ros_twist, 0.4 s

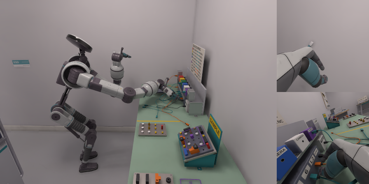R 1029 -297 50, 76 -29 -58, -35 -94 0, 9, tips 21 37 153, 23 79 155, 9 54 92. L 622 147 433, 87 39 -32, 37 -92 -12, 9, tips 21 -37 153, 23 -79 155, 9 -54 93. Base. Camera 262 -1656 786, 23 89 -40, 96 -26 -4

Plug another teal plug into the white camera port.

right_twist: {linear: {x: -0.071, y: 0.022, z: 0.090}, angular: {x: -0.01, y: 0.02, z: 0.13}}
right_gripper: {position: 0.009}
right_thumb: {thumb_x: 0.000, thumb_y: 0.000, thumb_z: 0.000}
right_index: {index_x: 0.000, index_y: 0.000, index_z: 0.000}
right_middle: {middle_x: 0.000, middle_y: 0.000, middle_z: 0.000}
left_twist: {linear: {x: -0.022, y: -0.060, z: 0.006}, angular: {x: 0.30, y: 0.42, z: -0.23}}
left_gripper: {position: 0.012}
left_thumb: {thumb_x: 0.000, thumb_y: 0.000, thumb_z: 0.000}
left_index: {index_x: 0.000, index_y: 0.000, index_z: 0.000}
left_middle: {middle_x: 0.000, middle_y: 0.000, middle_z: 0.000}
cmd_vel: {linear: {x: 0.000, y: 0.000}, angular: {z: 0.000}}
